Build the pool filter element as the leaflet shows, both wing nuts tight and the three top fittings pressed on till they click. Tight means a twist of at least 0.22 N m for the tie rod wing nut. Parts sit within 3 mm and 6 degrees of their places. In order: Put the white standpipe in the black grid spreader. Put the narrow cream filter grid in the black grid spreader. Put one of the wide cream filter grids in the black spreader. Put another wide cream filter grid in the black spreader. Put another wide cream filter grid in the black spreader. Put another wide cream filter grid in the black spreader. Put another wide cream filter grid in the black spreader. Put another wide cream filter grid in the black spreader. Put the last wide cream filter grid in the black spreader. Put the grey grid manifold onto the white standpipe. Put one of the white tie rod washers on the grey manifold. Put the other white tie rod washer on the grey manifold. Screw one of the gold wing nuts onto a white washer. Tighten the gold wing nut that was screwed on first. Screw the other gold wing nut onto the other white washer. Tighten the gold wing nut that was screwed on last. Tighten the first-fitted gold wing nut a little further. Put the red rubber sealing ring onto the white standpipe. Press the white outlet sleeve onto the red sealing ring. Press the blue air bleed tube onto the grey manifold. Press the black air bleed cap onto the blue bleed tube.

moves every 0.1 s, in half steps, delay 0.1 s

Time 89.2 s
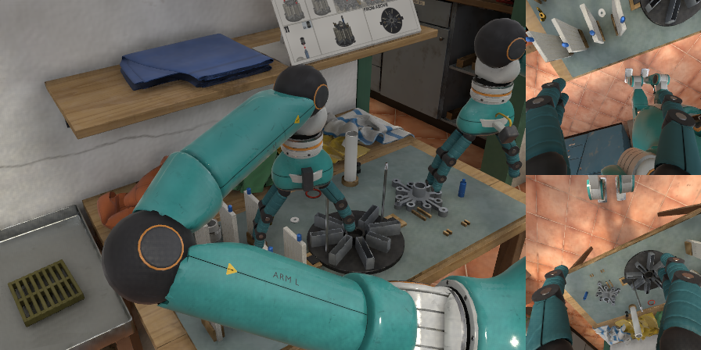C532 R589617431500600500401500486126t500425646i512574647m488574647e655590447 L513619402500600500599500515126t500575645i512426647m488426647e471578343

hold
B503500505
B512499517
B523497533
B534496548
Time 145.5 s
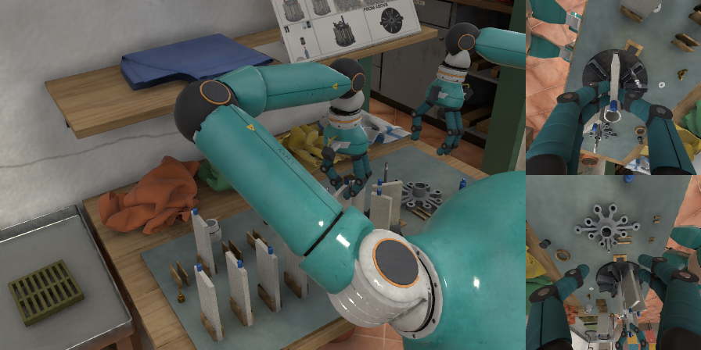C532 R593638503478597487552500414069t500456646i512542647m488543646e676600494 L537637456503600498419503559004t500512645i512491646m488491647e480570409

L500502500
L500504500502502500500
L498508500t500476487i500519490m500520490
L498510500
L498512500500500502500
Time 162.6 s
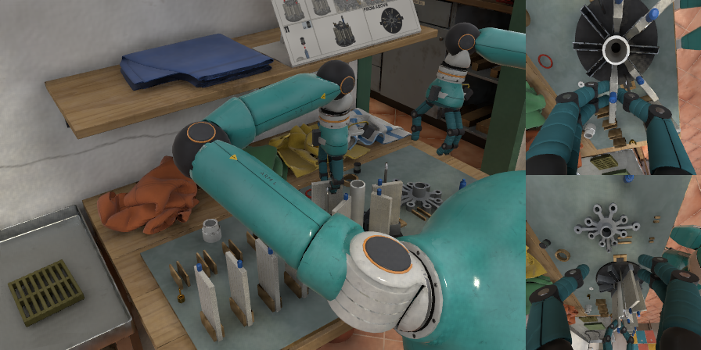C532 R593638503478597487552500414069t500456646i512542647m488543646e676600494 L531640466499600502514503401004t500511645i512490646m488490646e474590417

hold
L500502500
L500506500
L498512500
L498514500
L500514500
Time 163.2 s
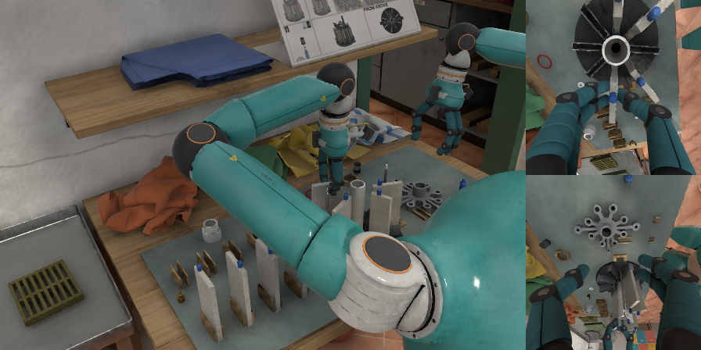C532 R593638503478597487552500414069t500456646i512542647m488543646e676600494 L531642466499600502514503401004t500511645i512490646m488490646e474591417

L500514500e500500500
L500512500
L500510500
L500510500
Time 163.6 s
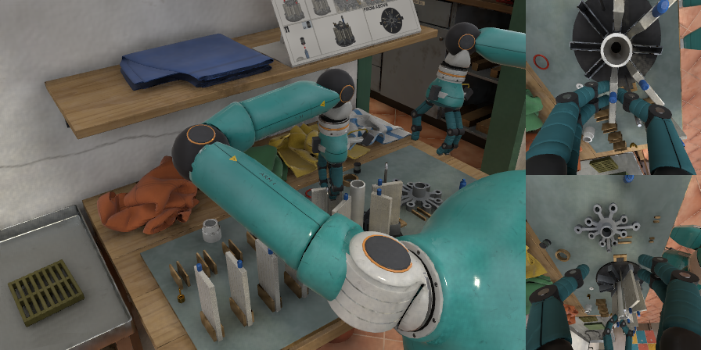C532 R593638503478597487552500414069t500456646i512542647m488543646e676599494 L531645466499600502514503401004t500511645i512490646m488490646e474591417

L500506500
hold
hold
hold
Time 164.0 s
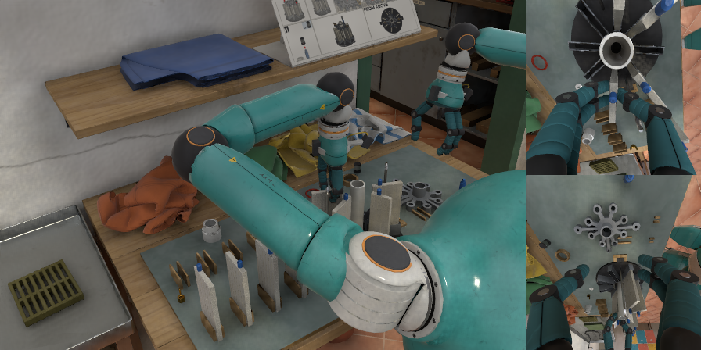C532 R593638503478597487552500414069t500456646i512542647m488543646e676599494 L531646466499600502514503401004t500511645i512490646m488490646e474592418

L500500500t500488495i500510496m500511496
Lt500501500i500501500m500501500
Lt500501500i500499500m500499500
Lt500502500i500497500m500497500
Lt500502499i500496499m500496499
Lt500504499i500495499m500495499
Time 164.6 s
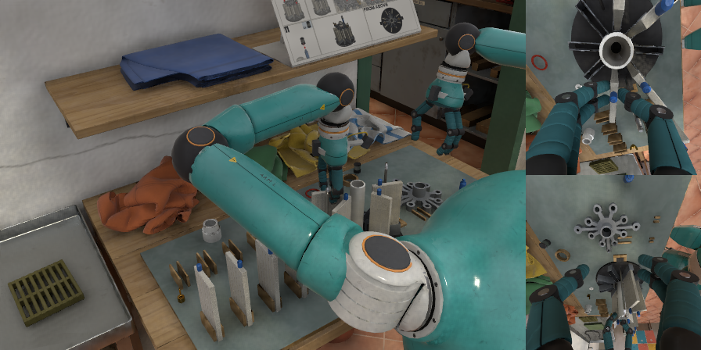C532 R593638503478597487552500414069t500456646i512542647m488543646e676599494 L531646466499600502514503401009t500514646i512488647m488488647e474592418

Lt500504500i500496500m500496500
hold
hold
hold
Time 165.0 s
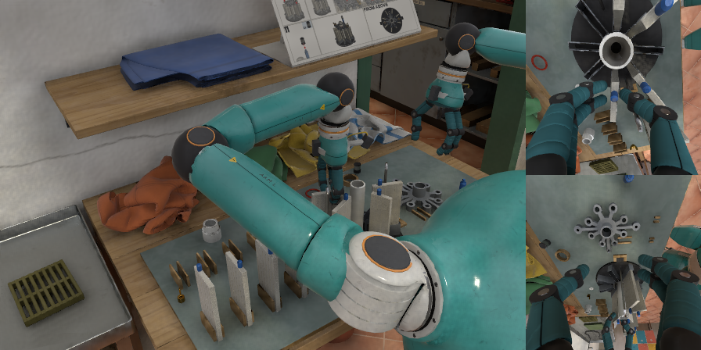C532 R593638503478597487552500414069t500456646i512542647m488543646e676599494 L531646466499600502514503401017t500517645i512483646m488484646e474592418

hold
hold
hold
hold
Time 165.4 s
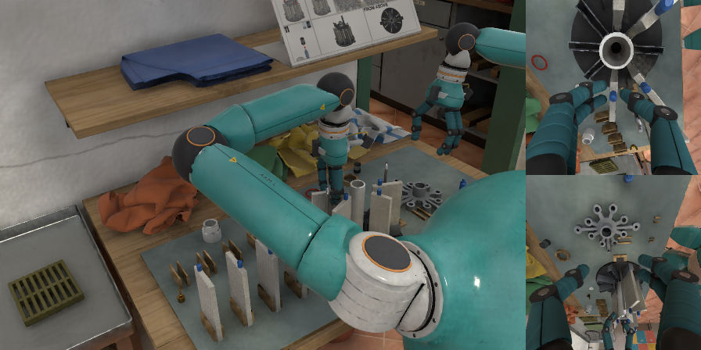C532 R593638503478597487552500414069t500456646i512542647m488543646e676599494 L531646466499600502514503401017t500518645i512483646m488483647e474592418

L500498500
L500482500
L500462500
L500438500
L500424498500498500500
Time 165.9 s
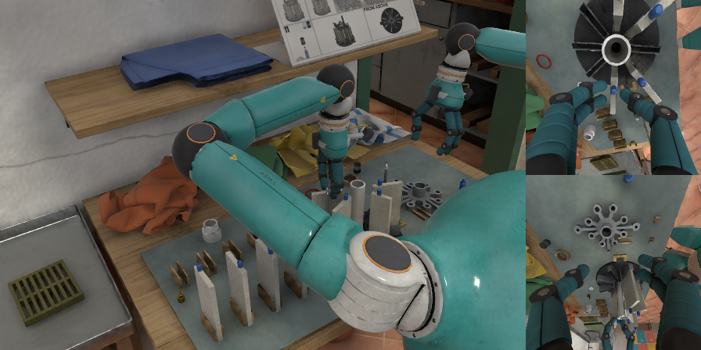C532 R593638503478597487552500414069t500456646i512542647m488543646e676599494 L531641466499600502514503401017t500518645i512483646m488483647e474590417

L496434491500486500500
L492452483498474500500
L487472480498468498500e495476479
L487486480500464498500
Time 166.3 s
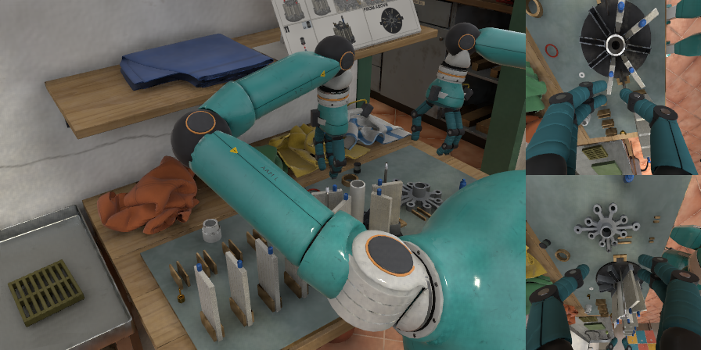C532 R593638503478597487552500414069t500456646i512542647m488543646e676599494 L530627463499600502530502405017t500518645i512483646m488483647e475582414

L487494478500464500500
L489496478500464500500
L489498478500464498500
L487498478498464498500
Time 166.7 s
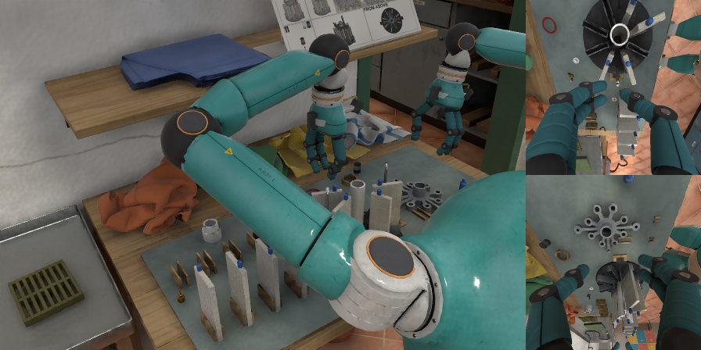C532 R593638503478597487552500414069t500456646i512542647m488543646e676599494 L527626458499600502555502416017t500518645i512483646m488483647e472581409

L487498478498464500500
L487498478500464500500
L487498478500464498500e490488472
L487500478500466498500
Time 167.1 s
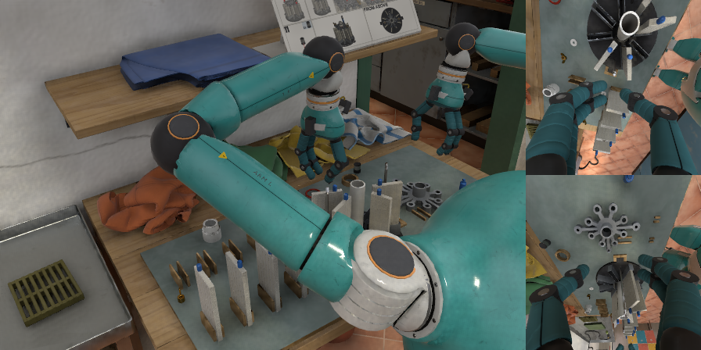C532 R593638503478597487552500414069t500456646i512542647m488543646e676599494 L525626454499600501573501432017t500518645i512483646m488483647e470580405

L487500478500466500500
L487502478498464500500
L485502479498464500500
L487502478500464500500
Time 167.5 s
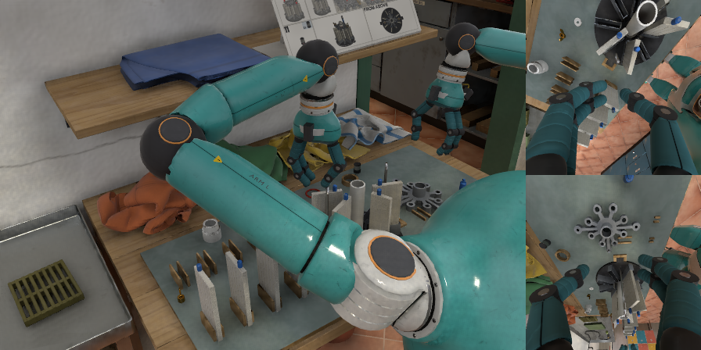C532 R593638503478597487552500414069t500456646i512542647m488543646e676599494 L522626449500600500589500454017t500518645i512483646m488483647e468578399

L487502478500464500500
L487504478500466500500
L487506478500464498500
L489506478500464498500e493494469
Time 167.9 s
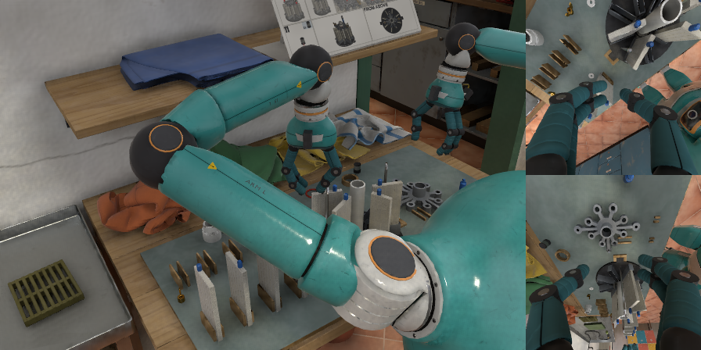C532 R593638503478597487552500414069t500456646i512542647m488543646e676599494 L519627444500600500598500479017t500518645i512483646m488483647e466578394

L487506478500464500500e494492471
L487504476500464502500e492496473
L487506478500464500500e492498473
L487510478498466500500
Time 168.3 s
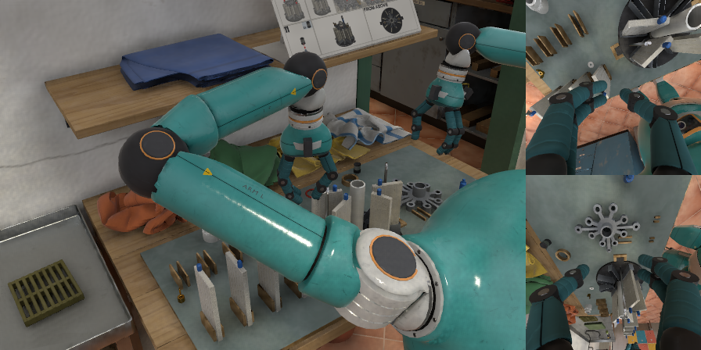C532 R593638503478597487552500414069t500456646i512542647m488543646e676599494 L516628439500600500600500506017t500518645i512483646m488483647e464577387

L487508478500466500500
L487508478500464500500
L487512476500464500500
L487520478500466500500
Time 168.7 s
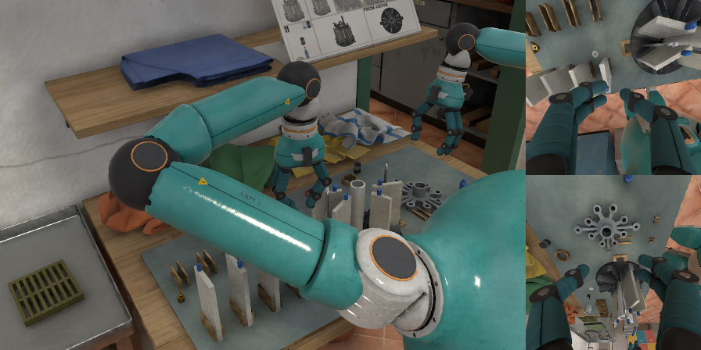C532 R593638503478597487552500414069t500456646i512542647m488543646e676599494 L513630434500600500594500535017t500518645i512483646m488483647e462578380

L488538482500470500500
L491556486500476500500
L496564493500486500500e493516495
L500560498
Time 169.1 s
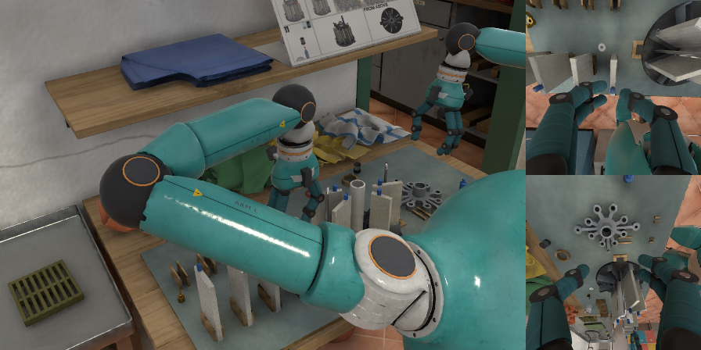C532 R593638503478597487552500414069t500456646i512542647m488543646e676599494 L511639431500600500586500551017t500518645i512483646m488483647e460580377

L502546500
L500534500
L500518500
hold
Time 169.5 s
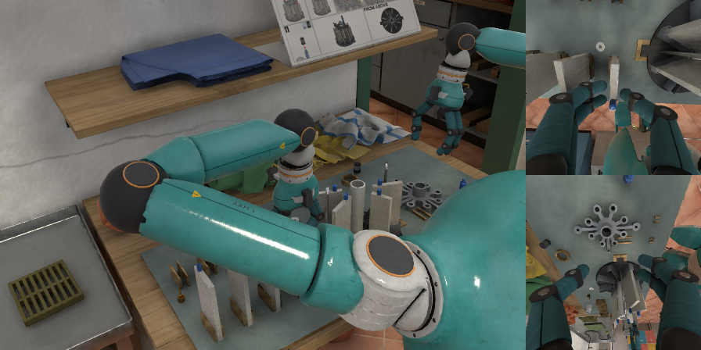C532 R593638503478597487552500414069t500456646i512542647m488543646e676599494 L511649431500600500586500552017t500518645i512483646m488483647e459584378

hold
Lt500496500i500503500m500504500
Lt500495500i500504500m500505500
Lt500495500i500504500m500505500
Lt500495500i500504500m500505500
